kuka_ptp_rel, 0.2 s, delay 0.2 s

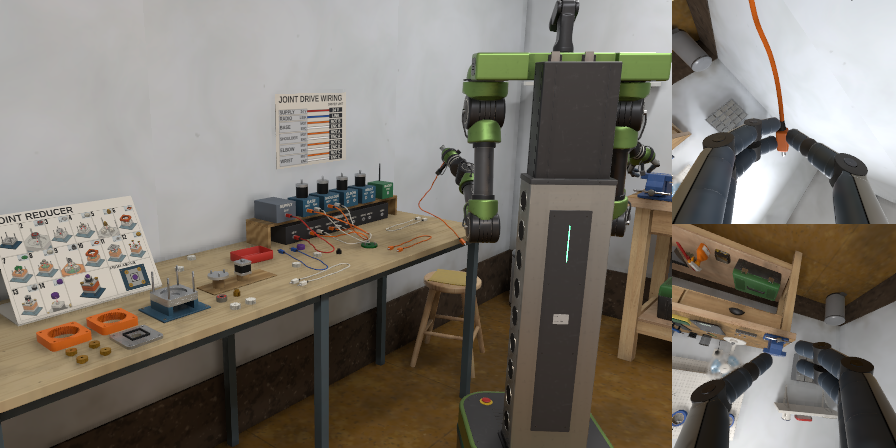R joints 23 3 137 -46 -80 -97, 494 -495 1091, 69 -41 -60, 33 91 -23, 24, tips 0 -21 145, 12 20 147, -12 20 146. L joints 1 -19 136 -93 -22 -46, 545 259 1142, 100 -7 -2, 7 70 71, 6, tips 0 11 143, 12 -13 145, -12 -13 146. Torso joints 599. Base. Camera -1920 599 1443, 97 5 -24, 5 -100 0

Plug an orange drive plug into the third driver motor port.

R: PTP_REL {A1 0.03, A2 -0.03, A3 0.06, A4 0.03, A5 0.00, A6 -0.02}
R: GRIP(24.8)
L: PTP_REL {A1 -5.86, A2 6.00, A3 1.89, A4 -1.01, A5 -11.73, A6 -7.14}
L: GRIP(0.0)
